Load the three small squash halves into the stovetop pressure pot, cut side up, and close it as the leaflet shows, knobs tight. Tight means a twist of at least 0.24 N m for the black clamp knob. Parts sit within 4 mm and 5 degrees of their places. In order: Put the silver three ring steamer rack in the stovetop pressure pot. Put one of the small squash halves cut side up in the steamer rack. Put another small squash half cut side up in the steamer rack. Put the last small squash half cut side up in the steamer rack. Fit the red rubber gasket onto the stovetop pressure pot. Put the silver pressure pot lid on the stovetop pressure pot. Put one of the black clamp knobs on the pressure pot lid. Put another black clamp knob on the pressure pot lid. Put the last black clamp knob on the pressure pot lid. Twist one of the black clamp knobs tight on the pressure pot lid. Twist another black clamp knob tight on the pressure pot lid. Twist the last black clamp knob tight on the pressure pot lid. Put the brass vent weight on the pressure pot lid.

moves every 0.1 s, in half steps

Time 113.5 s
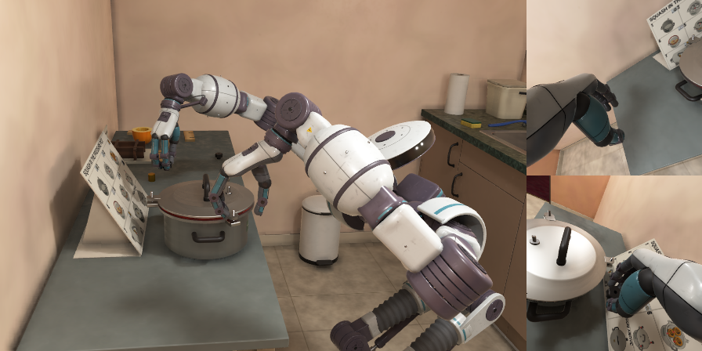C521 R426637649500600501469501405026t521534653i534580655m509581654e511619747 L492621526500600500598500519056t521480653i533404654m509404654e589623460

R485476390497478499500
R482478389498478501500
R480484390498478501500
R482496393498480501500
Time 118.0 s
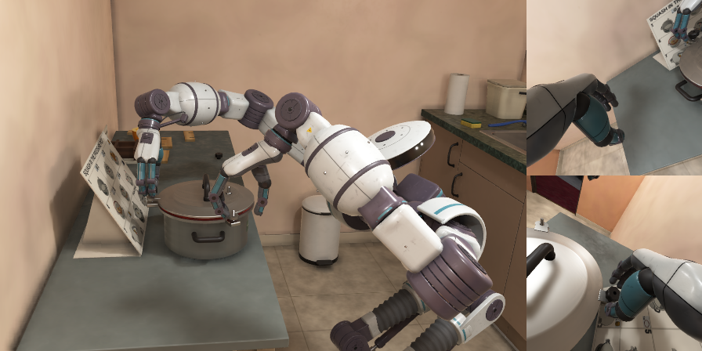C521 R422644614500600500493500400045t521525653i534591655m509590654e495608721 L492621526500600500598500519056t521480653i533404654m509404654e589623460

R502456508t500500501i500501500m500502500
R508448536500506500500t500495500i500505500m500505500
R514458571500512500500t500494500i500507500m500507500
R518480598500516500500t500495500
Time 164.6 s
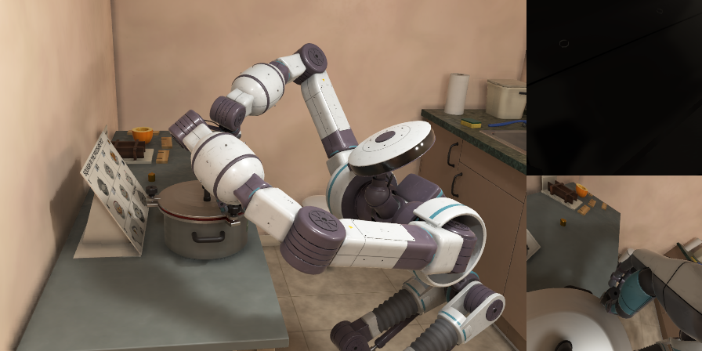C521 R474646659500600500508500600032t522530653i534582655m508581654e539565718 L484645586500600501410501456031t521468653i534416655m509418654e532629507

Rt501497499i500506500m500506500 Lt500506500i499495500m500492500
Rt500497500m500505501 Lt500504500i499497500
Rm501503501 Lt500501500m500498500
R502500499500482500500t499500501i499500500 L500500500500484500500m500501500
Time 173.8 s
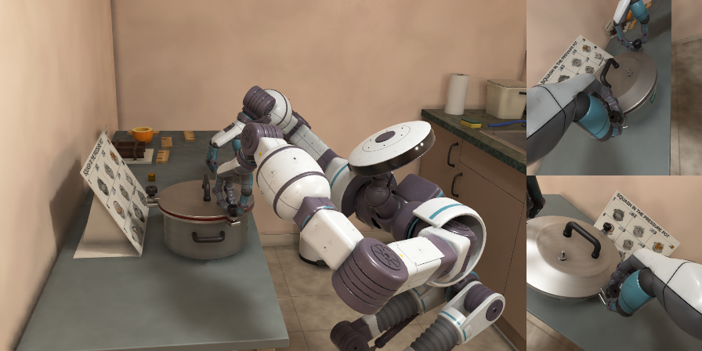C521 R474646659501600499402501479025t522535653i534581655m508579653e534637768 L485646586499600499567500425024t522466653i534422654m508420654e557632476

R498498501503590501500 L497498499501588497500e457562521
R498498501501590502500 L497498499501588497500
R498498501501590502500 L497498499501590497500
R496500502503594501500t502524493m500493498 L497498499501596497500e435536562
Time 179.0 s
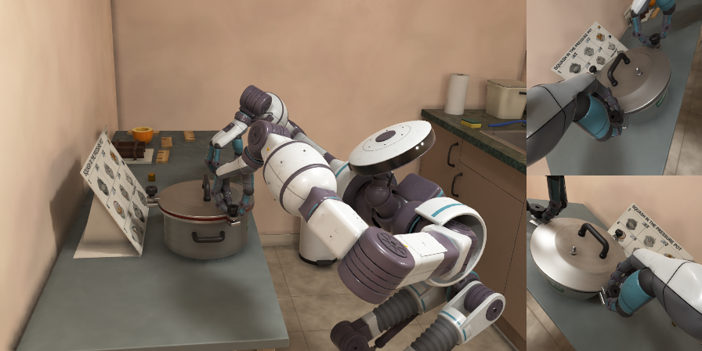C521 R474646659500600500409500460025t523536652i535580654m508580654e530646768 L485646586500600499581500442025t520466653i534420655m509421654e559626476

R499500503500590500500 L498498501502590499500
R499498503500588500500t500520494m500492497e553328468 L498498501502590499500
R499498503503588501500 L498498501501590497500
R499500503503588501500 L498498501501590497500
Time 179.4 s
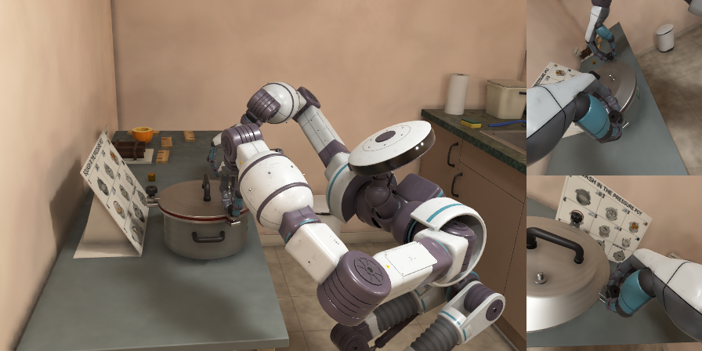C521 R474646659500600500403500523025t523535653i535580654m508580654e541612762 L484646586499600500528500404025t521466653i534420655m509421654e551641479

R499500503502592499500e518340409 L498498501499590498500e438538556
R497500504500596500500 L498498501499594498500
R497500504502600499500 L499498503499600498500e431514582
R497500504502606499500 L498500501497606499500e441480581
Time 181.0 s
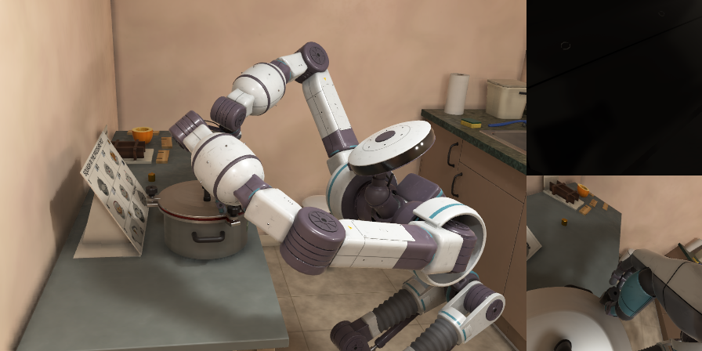C521 R474646659500600500506500600041t522527653i534587654m509588654e540564717 L484646586500600500410500455040t521473653i534412654m509412654e531630506

R500500500499420498500 L500500500500420500500
R503500501500396500500 L502498499500394500500
R504498500499390503500 L502496499501388502500e583474405
R503500501498392501500 L502498499503394501500e591460412
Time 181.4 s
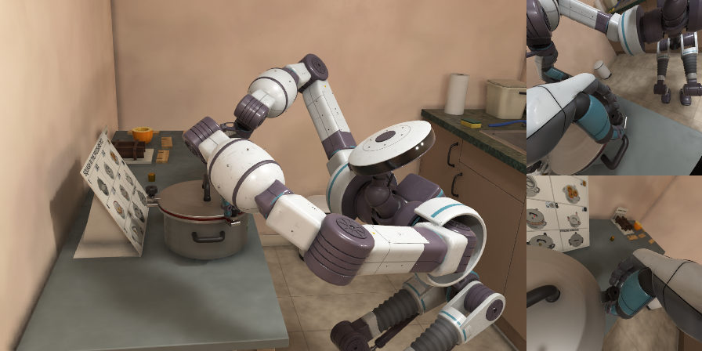C521 R474646659501600500435500576039t521528654i534588654m509588655e543577737 L484646586500600498467498406040t522472653i534412654m509412654e544626492

R501500502498398501500 L502496499504398503500
R499502503498404501500 L500500500504404503500e588454438
R498500501499408503500 L499498498504408503500
R501502502498412501500 L500498500504410503500e584428471
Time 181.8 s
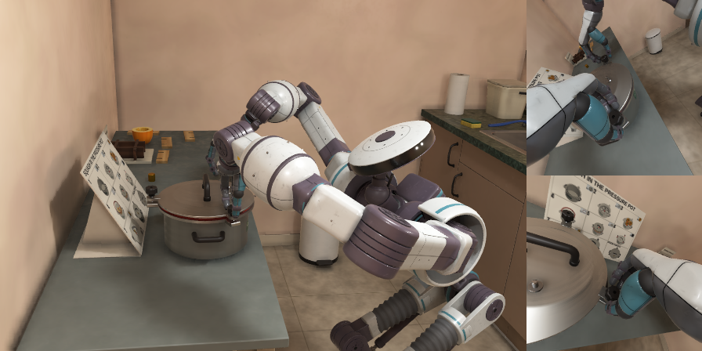C521 R474646659500600500403500525039t521528654i534588654m509588655e541607760 L484646586501600498527498404040t522472653i534412654m509412654e561615480

R500502500500418500500 L500498500504416503500
R498500501500422500500 L500498500502422504500e572414503
R498500501500426500500 L501500497501426502500e556426511
R498502501499426498500 L502498499501426502500e529458510
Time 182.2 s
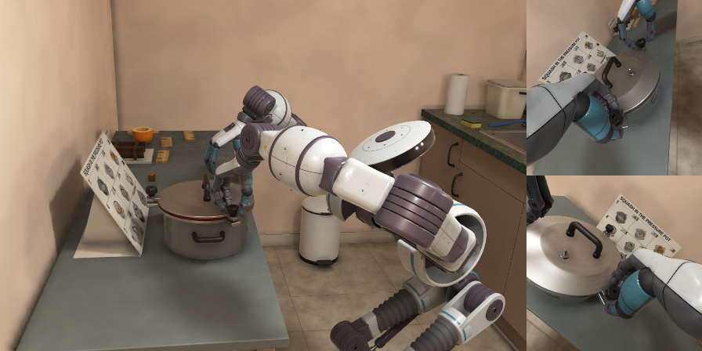C521 R474646660500600500408500461039t521528654i534588654m509588655e533639768 L484646586501600500580499440040t522472653i534412654m509412654e575599480

R499502498499426498500 L500500500501426502500e503484510
R499500498500426500500 L500500500499424503500e486488518
R500500500500420500500 L500500500499418503500e474484533
R501500502499412498500 L501500502498410501500e456488543
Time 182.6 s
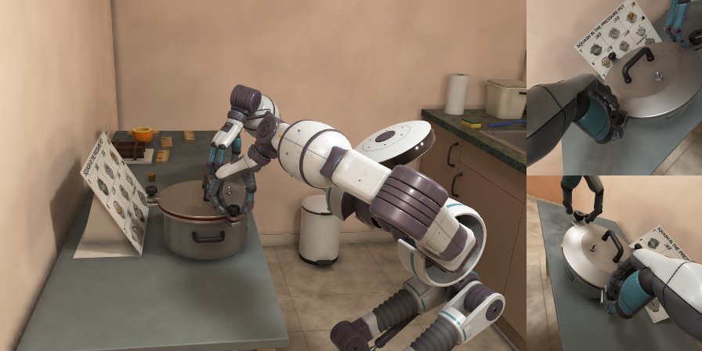C521 R474646659499600500445500417039t521528654i534588654m509588655e526655767 L484646585501600501600499493040t522472653i534412654m509412654e573596484

R499500503501410497500 L499500503498408501500e435504549
R496500502501412497500 L498500501496410502500e416522556
R497502499499412498500t500503500i500499501m500498500 L499500498496410500500t500497500i500501500m500502500e410526563
R499500498499412498500t500507500i500496501m500494500 L500500500497410499500t500493500i500505500m500505500
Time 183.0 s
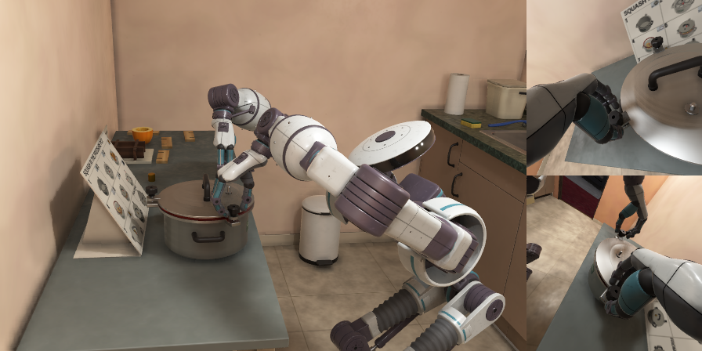C521 R474646659499600500507500400037t521530654i534587655m509587655e530640767 L484646585500600502583499556038t522471653i534412654m509413654e558600493

R500500500501412497500t500510500i500492500m500491500 L499500503496410500500t500490500i500508500m500508500
R500500500501434497500t500511500i500490500m500489500 L501500502496432500500t500499500i500510500m500510500
R499502498499470498500t500500499m500500499 L501500502496468500500t500499499i500504500m500503500
R500504500501514497500t500506498i499497499m500496498 L500500500497514499500t501493498i499499499m500502498
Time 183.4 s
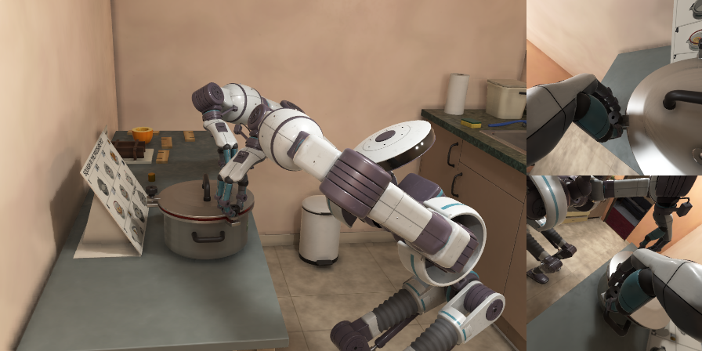C521 R474646659500600499542500409028t522533654i534580656m509582655e528625761 L484646586500600501557500582029t521469653i534420654m509419655e551595505

R501504502502554499500t500516495i499494497m499493496 L501500502497554499500t502482496i499501499m500504497
R500502500502580499500t502524493i498491496m499488496 L500500500500578500500t502475493i498506498m500508496e526540430
R500500500500588500500t503525493i498489497m499487496 L499500498500586500500t501478494i499508498
R499500498500590500500t503523493i498489497m500486495 L496500497500590500500t501478493i499509497m500511496
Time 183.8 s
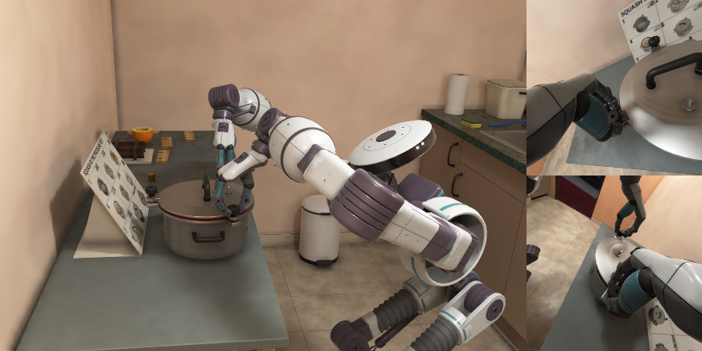C521 R474646659500600500488500401025t521537653i534581655m509583655e530641767 L485646586501600499592500539025t522464653i533419654m509418654e555602494

R497500499501592502500 L497500499502592499500i499509498e527572423
R497500499501596502500 L497500499503594501500
R496500500501596502500m499487495 L497500499503596501500
R496500500501596502500 L496500497504596500500e507588450
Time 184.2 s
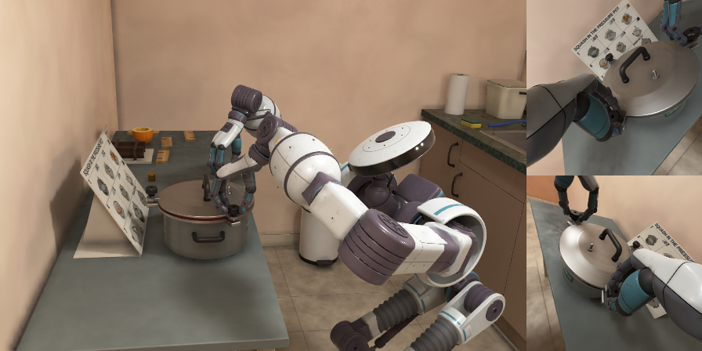C521 R474646659501600500427500431025t523536653i534580654m510582654e527655767 L485646586500600498596500472025t522465653i534420654m509419654e559618480

R498500501501594502500e542402509 L496500497504594498500
R496500502501590502500 L497500499502590499500
R497500504503586501500e557342488 L496500500502588499500t499478493
R497500504503586501500 L496500500504588498500
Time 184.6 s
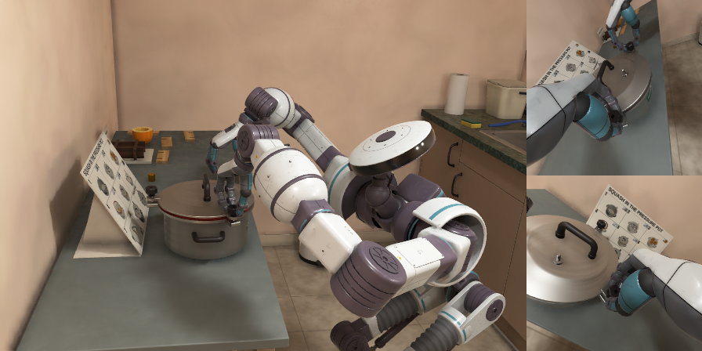C521 R474646659501600500402501482025t524536653i534580655m509582654e537629767 L485646586499600499565500424025t523464653i534420654m509418654e556634476

R497500504501588502500t499524493m499488496 L496500502502588499500
R498500505501590502500 L496500502501588497500
R498500505502592499500 L496500502499592498500e436540557
R498500505502594499500 L496500502499596498500
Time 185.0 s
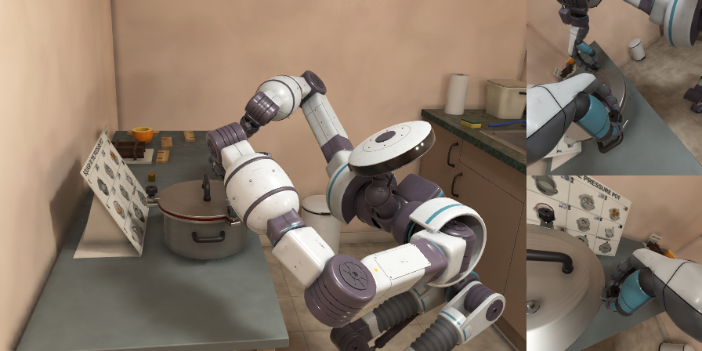C521 R474646659500600499415501553025t523535654i534580654m509581654e544595753 L485646585499600500497500400025t522464653i534420654m509418654e545646484

R498500505502598499500 L497500504499600498500e433514579
R500500504502606499500 L497500504497606499500e441484581
R501500506504610498500t499514496i499495498m500494498 L498500505497610499500t499488497i499505499m500507498e459436575
R500500504504608498500t500502500i500499500m500499500e459442396 L500500504497610499500t500499500i500501500m500501500e476400569
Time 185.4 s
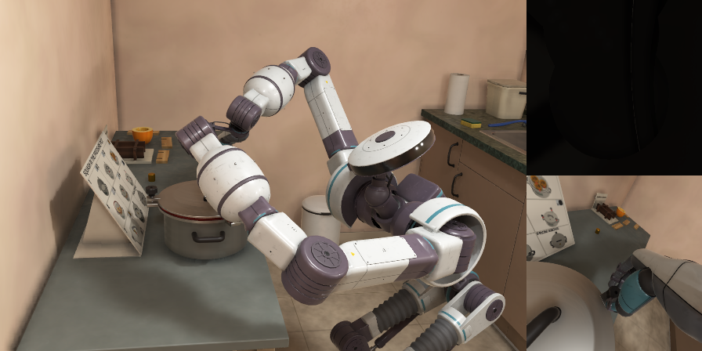C521 R473646659499600499475500597026t523534654i534579654m509581654e544570728 L484646585500600502429501430026t522465653i534420654m509418654e533643499

R502500504504590498500t501500500i500501500m500501500e455474430 L500500504497590499500t500501500i500499500m500499500e488400559
R502500504501550497500t501500500i500502500m500501500 L500500504497550499500
R503500501t501501499m500502500 L501500502t499500500i500499500m500499500e498476514
R502502499501502497500i500503500m500502500 Li500499500m500498500
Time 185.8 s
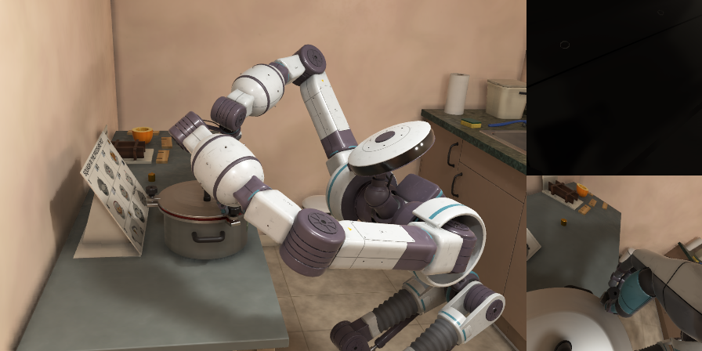C521 R474646659499600500507500600031t522530654i534581654m509582655e539567719 L484646586500600501410501456030t523468653i534418654m509417654e531631506

Rt501499499i500505500m500505500 Lt499503499i500495500m500495500
Rt500497499i500506500m500506500 Lt499503499i500496500m500496500
R500500500m500504500
Rt499498500 Li500499500
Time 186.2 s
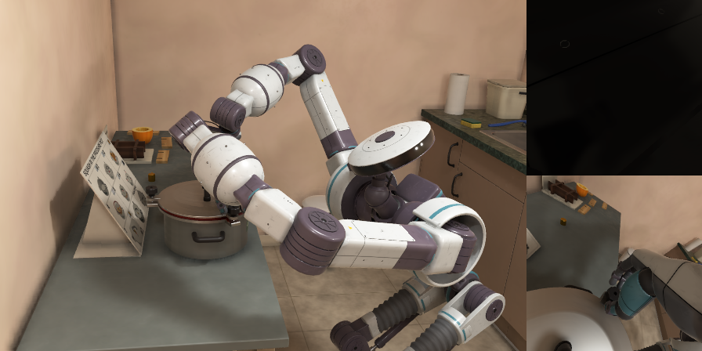C521 R474646660500600500507500600039t523528653i534587654m509588655e538566719 L484646586500600501410500456037t522470652i534414654m509413654e531630506

R499500498500484500500t499500500 L500500500498484501500i500499500
R500500500500442500500 L500500500498442501500t499501501e529492455
R503500501500406500500 L502500499500406500500i500499500e557486420
R504498503498390501500 L504496498503390501500i500499500
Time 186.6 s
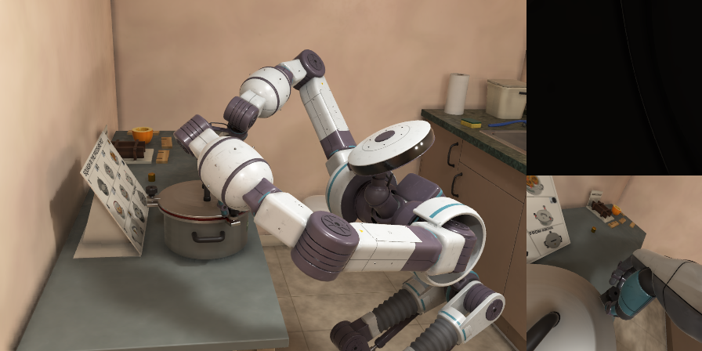C521 R473646659501600500461500592040t522528653i534587654m509588655e539572729 L484646586500600499440499420038t521472653i534413654m509413654e537628498

R503498501498390501500 L502496499503390501500e587474405
R501500502498394501500 L499500498503394501500
R498502501498398501500e497654614 L499500498503398501500e592452429
R500502500498402501500 L499500498504402503500
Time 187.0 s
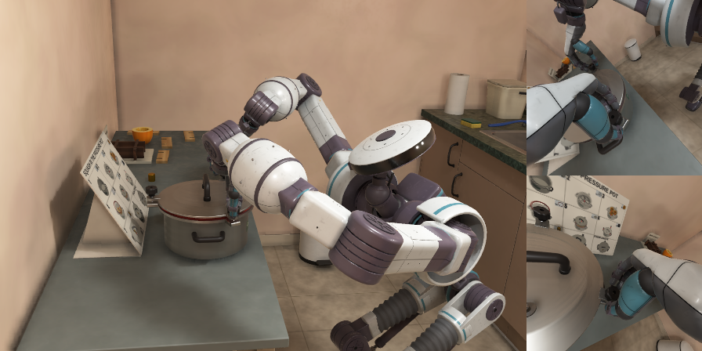C521 R474646659501600500408501539040t522528653i534587654m509588655e540597754 L484647586501600498512498401039t521472653i534412654m509413654e555620483

R500502500498404501500 L499498498504404503500e594428459
R500500500498412501500 L500496500504410503500
R500502500500418500500 L502498499502418504500e576414497
R498502501500422500500 L501500497502422504500
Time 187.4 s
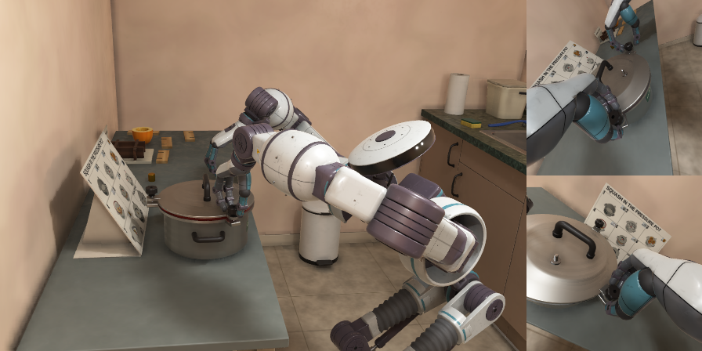C521 R474646659500600501401500484040t522528653i534587654m509588655e534632767 L484646586501600499563498423039t521472653i534412654m509413654e572604479

R497502499500426500500 L501498497502424504500e538450510
R500502500500426500500 L500498500501426502500e507482510
R499500498499426498500 L498500501501426502500e487492515
R498500501499420498500 L498500501499418503500e475486527
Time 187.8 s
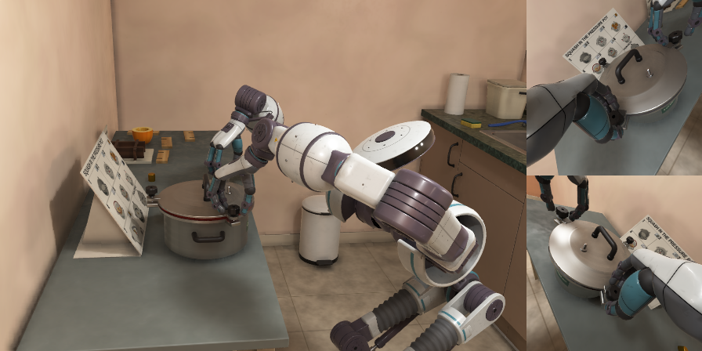C521 R474646659500600500425500434040t522528653i534587654m509588655e527653767 L484646585501600501594499467039t521472653i534412654m509413654e575597482

R499500503499414498500 L501500502498412501500e460486541
R499500503499410498500 L501500502498408501500e437500550
R498500501499408498500 L499500503496406502500e417516558
R497500499501408497500t500501500m500498500 L498500501496406500500t500498500i500501500m500501500e406526567
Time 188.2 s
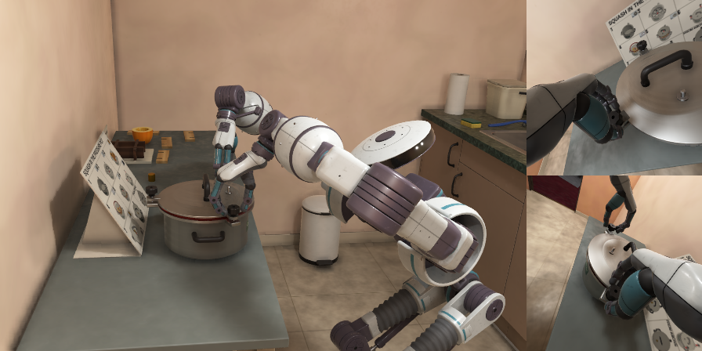C521 R474646660499600500489500401040t522528653i534587654m509588655e528648767 L484646586500600502592499540039t521471653i534412654m509413654e563598490

R498500501501408497500t500505500i500496500m500494500 L498500501497406499500t500494500i500505500m500505500
R500498500499408498500t500508500i500493500m500491500 L500500500497408499500t500491500i500508500m500508500
R502500499499432498500t500511500i500490500m500489500 L501498502495430498500t500493500i500510500m500510500
R501502497501468497500t500504500i500501500m500499499 L501500502495466498500t501498499i500499500m500499500
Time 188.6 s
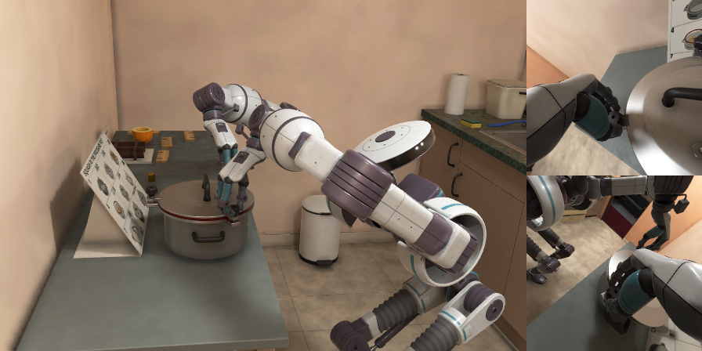C521 R474646659499600499543500410028t522534654i534582655m509581656e527627762 L484646586500600501557499582028t520467654i534419655m509420655e552595504

Rt500504498i499500499m500497497 Lt502492498i499500499m500500499
Rt501514496i499496498m499494496 Lt503483495i498504498m499504497
Rt502521493i499490497m499489496 L498500501t504476493i498509497m499509496
R500500500t502520494i499491498 Lt504478494
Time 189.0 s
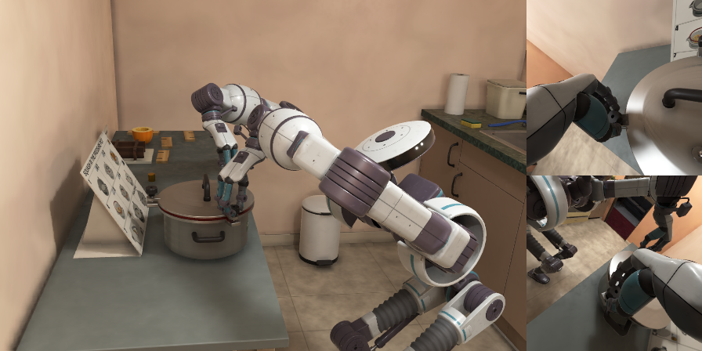C521 R473647659500600500544500410026t521535652i534582654m508581654e527626761 L485646586501600500556500583026t519465653i533418654m509420653e551595506

Rt502520494i499490498m500488496 Lt504478494i499511497m500509497
R500500500500524500500 L497498499500524500500
R500500500500560500500 L497500499500560500500
R500500500500584500500t502520494 L499500498501584502500e528548420
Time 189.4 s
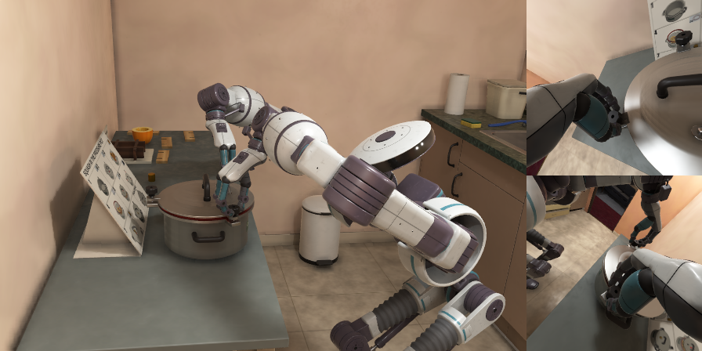C521 R474647659500600500517500402026t521535652i534582654m509581654e528632764 L485646586501600500577500564025t520465653i533419654m509420653e552598501

R500500500500592500500 L497500499501592502500
R500500500501594502500 L497500499503594501500e530570415
R500502500501596502500 L497500499503596501500
R500500500501596502500 L497500499503596501500e520584431
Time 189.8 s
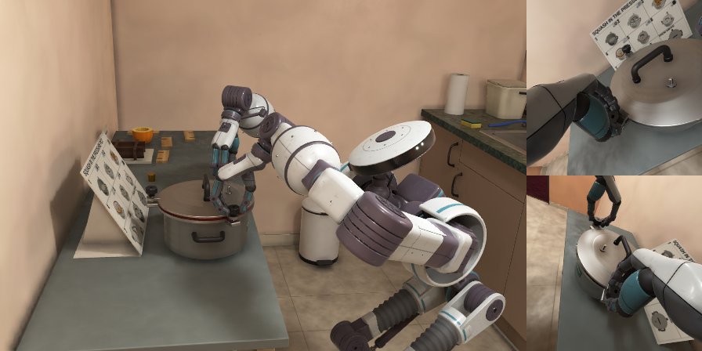C521 R474647659501600500451500413026t522535652i534582654m509581654e527654767 L485646586500600499600500501025t520465653i533419654m509420653e558611485

R498500501501596502500 L497500499502596499500
R498500501501594502500 L497500499502596499500
R498500501503592501500e537400509 L498500501504594500500e489584472
R498500501502592499500t501521494m499491497 L498500501504592500500
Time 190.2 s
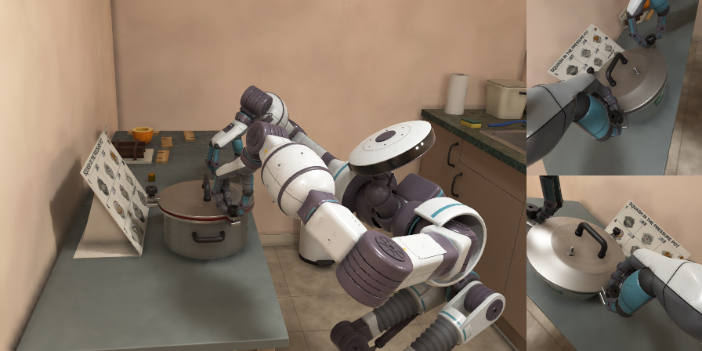C521 R474647659501600500407501464026t523535653i534582654m509580654e530645768 L485646586500600499578500438025t521465653i533418654m509420653e559628476

R498500501501590502500 L498500501502590499500
R498500501501588502500 L498500501502590499500e457562521
R499500503501588502500 L499500503501590497500
R498500501500590500500 L499500503501590497500
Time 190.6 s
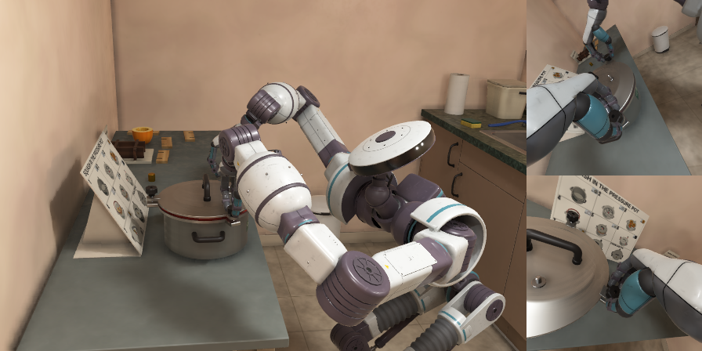C521 R474647659500600500404500528025t522535653i534581654m508579654e540611761 L484646585499600500524500403025t522465653i533418654m509421653e550642480

R499502503500594500500 L499500503499594498500
R499502503502600499500 L499500503499600498500t500478493m500507497e430526576
R499500503502606499500 L502500504499606498500e433508583
R499500503502610499500 L502500504497612499500e448462581
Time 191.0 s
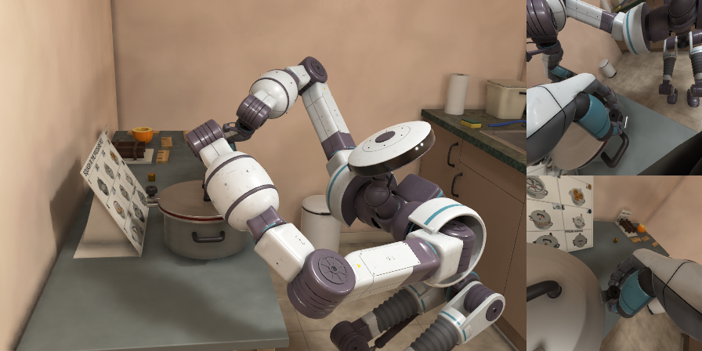C521 R474647659500600499447500585025t517534653i534579654m508580654e543580739 L484646586499600502453501412024t525464653i534418654m508421653e536648493

R500500504502612499500 L504500503497614499500t496480494e465414575
R502500504501608497500t509522494i498494498 L505500502496608500500e483388566
R499500503501572497500t513523494 L504498500497572499500t491480494m501505499e493418546
R501500502500496500500 L501498502500496500500e501504497
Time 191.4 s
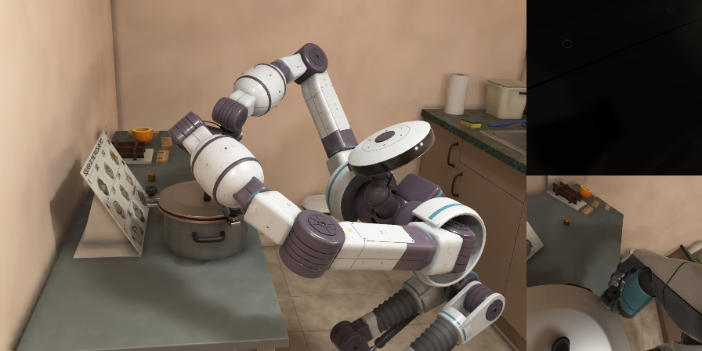C521 R474647659500600500504500600023t513535652i533579654m508576653e540565718 L484646586500600502412500452023t530464653i534417654m508423653e531631506

Rt516523494i499493498m500496499 L502500499t487479493i499512497m501503499
hold
R496500500i498489497 Lt489480493m501506498
hold
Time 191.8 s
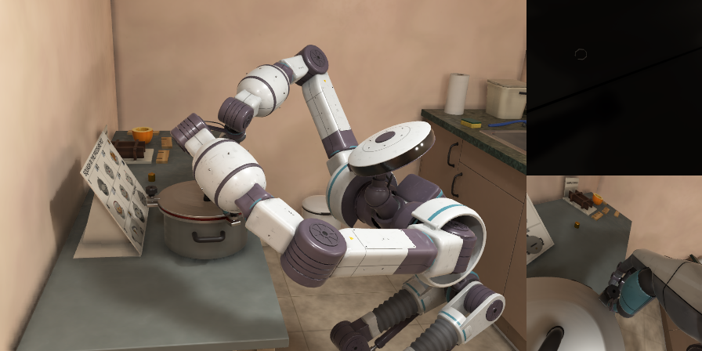C521 R474646659499600500492500600023t517536652i534582654m508576653e541567722 L484646586499600502419501442024t526463653i534418654m508421653e532635503

R500500500500500500500
Lt488480493
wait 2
Rt512522494
R500500500500500500500
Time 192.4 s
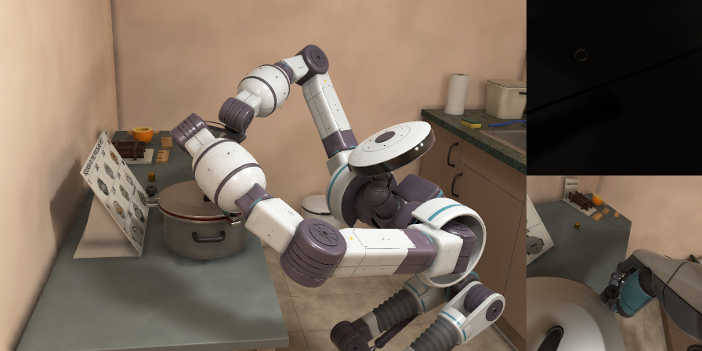C521 R475647659498600501492499600023t518536652i534582654m508576653e541567721 L484646586499600502419501442024t526463653i534418654m508421654e532635503

hold
hold
Rt512521494
R498500501499498498500t508513497i499493498m500498499
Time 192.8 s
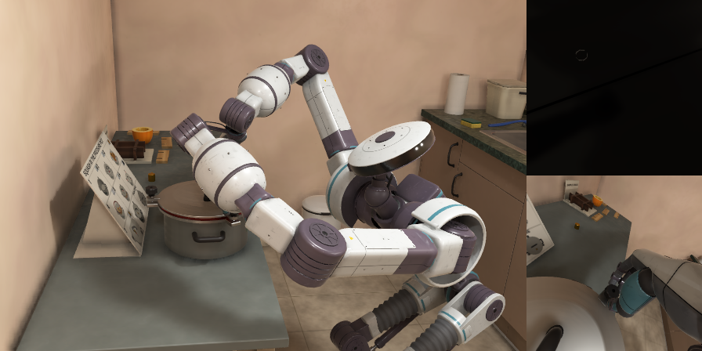C521 R475646659498600501491499600023t519536652i534582654m508576653e541567721 L484646586499600502419501442024t526463653i534418654m508421654e532635503

R495500503497490499500t501502500i500499500m500499500
R495500503496472497500t500499500i500501500m500501500
R495500503498438496500
R496502502499408498500t500500499i500501500m500502500
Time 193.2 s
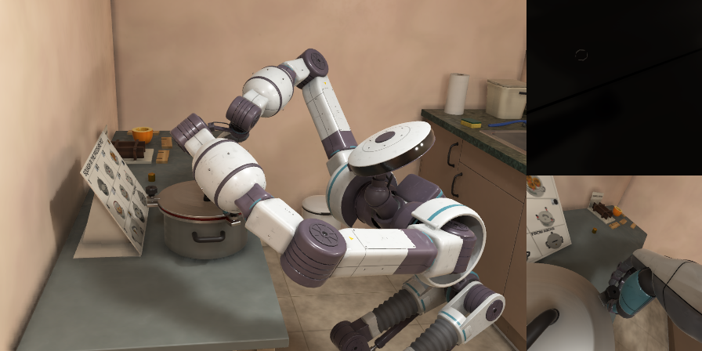C521 R474646659499600500469500595028t518533653i534584654m508577654e542571728 L484646586499600502419501442024t525463653i534418654m508421654e532635503

R498502501500396500500i500501500
R498500501498396501500t500498499i500504500m500505500
R499500498500400500500t501495500i500505500m501510500e493648619 L500500500
R502500499498404501500t502495501m501511500
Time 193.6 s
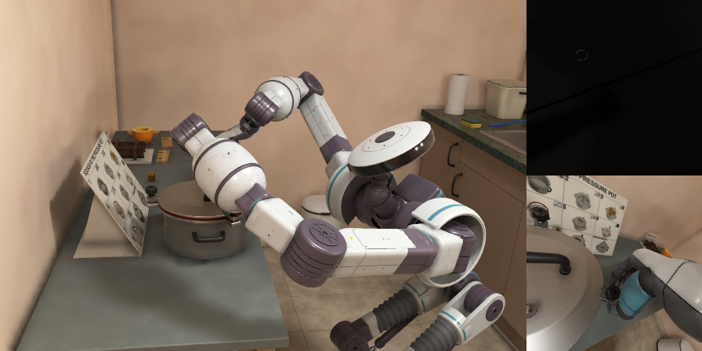C521 R474646659500600500413500549034t519531652i534587654m508582654e542595753 L484646586499600502419500442024t525463653i534418654m508421654e532635503

R502502499498408501500t502497501i500501500m501506501
R501502502500408500500t502499501i500499500
R500502500500408500500
R500502500500410500500m500499500
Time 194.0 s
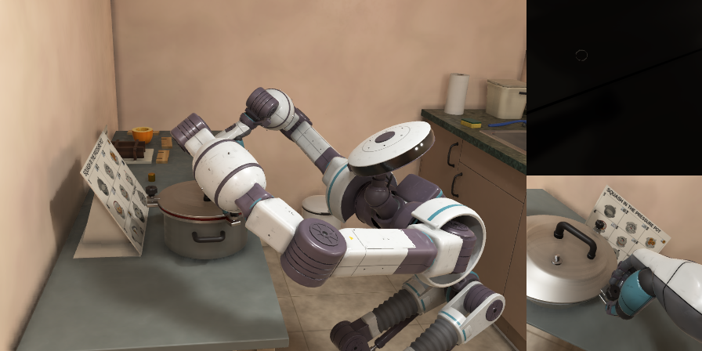C521 R474646659499600500403499475040t521528653i534588654m509589655e535632767 L484646586499600502419500442024t525463653i534418654m508421654e532635503

R500502500500408500500
R500500500501402497500
R500500500501400497500
R500500500501402497500
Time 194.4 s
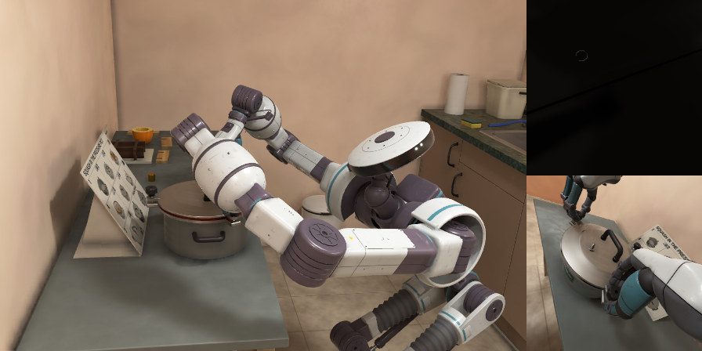C521 R474646659498600500436499423040t521528653i534587654m509588654e526656767 L484646586499600502419500442024t525463653i534418654m508421654e532635503

R500500500499404498500
R500500500501408497500
R500500500501410497500t500502500i500499500m500498500
R500498500501410497500t500506500i500495500m500495500
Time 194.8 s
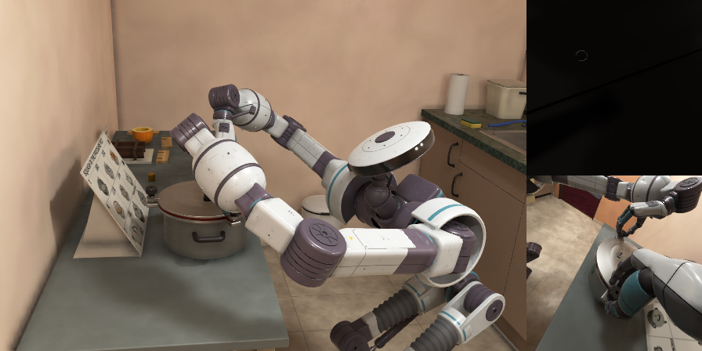C521 R474647659498600500508500400038t521529653i534587654m509587654e530641767 L484646586499600502419500442024t525463653i534418654m508421654e532635503

R497500499501412497500t500509500i500492500m500492500
R499500498501436497500t500511500i500490500m500490500
R501500497501472497500t500501500i500501500m500499500
R500500500501494497500t500510497i499499499m500498498
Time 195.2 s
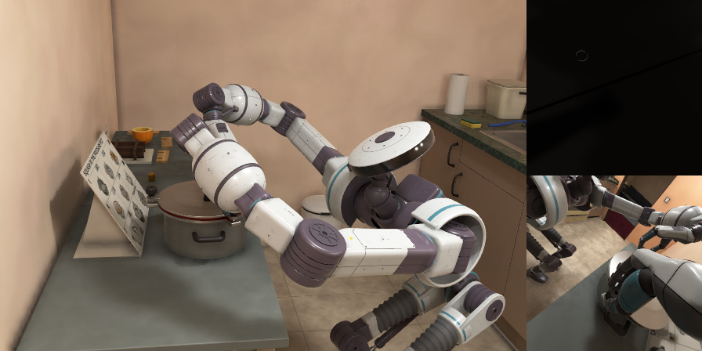C521 R474646659498600499543500410028t522533654i534581655m509582655e528626762 L484646586499600502419501442024t525463653i534418654m508421654e532635503

Rt500519494i499496498m500495496
R501500497t501523493i499492498m499491496
Rt500521493i499493498
Rt500523493i499491498m499489497
R503498496500526500500
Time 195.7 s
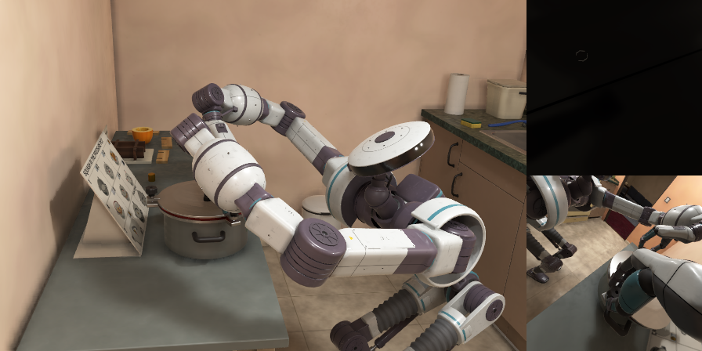C521 R474647660499600500544500410025t523536653i533579654m508582654e528626761 L484646586499600502419500442024t525463653i534418654m508421654e532635503

R503498496500560500500
R502498499500582500500t501523493i499493498
R499498498500588500500
R498498496498590501500t509522494m500487495
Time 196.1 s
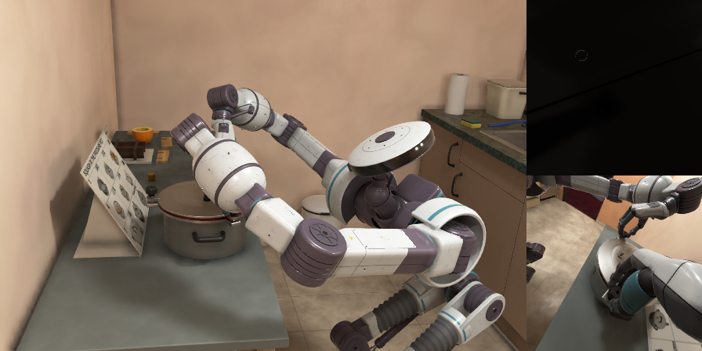C521 R474647660500600501495500400023t514536652i534577653m508583655e530643767 L484646586499600502419500442024t525464653i534418654m508421654e532635503

R498498496498592501500
R497496499498590501500t513522494
R496496500501574502500
R500500500500500500500t516522494m499486495 L500500500500500500500
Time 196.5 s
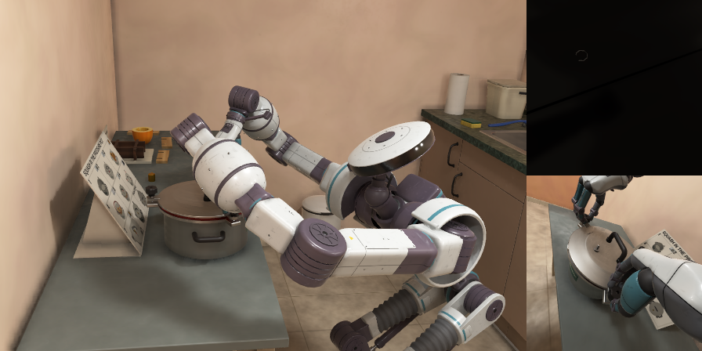C521 R474647659500600499440499420023t512537652i535576653m509583655e525657766 L484646586499600502419501442024t525463653i534418654m508421654e532635503

hold
Rt517522494 Lt489480493i499510497m502506497
hold
hold
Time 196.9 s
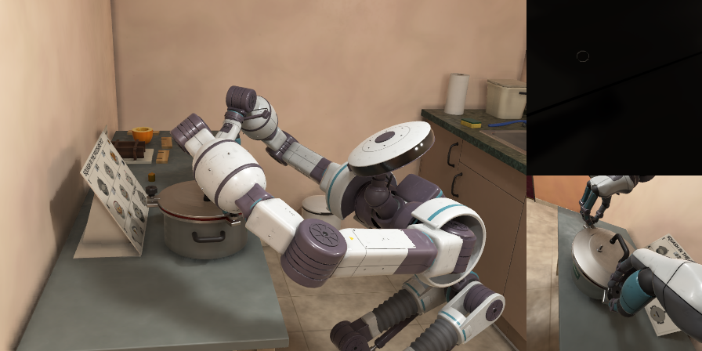C521 R474647659500600499450499413024t516536652i535577654m508583655e525658766 L484646586499600502420501440024t524463653i535418654m509420653e532635503

Rt514522494m500487495 Lt493482494m501506498
Rt507510498i499497499m500494498 L500498500t495491497i499505499m500503499
R500498500t499500500i499500500m500499500 Lt500501500i499500500m499500500
Rt500499500i500501500m500501500 L502496499i500499500
R500496500i500501500 Lm500499500
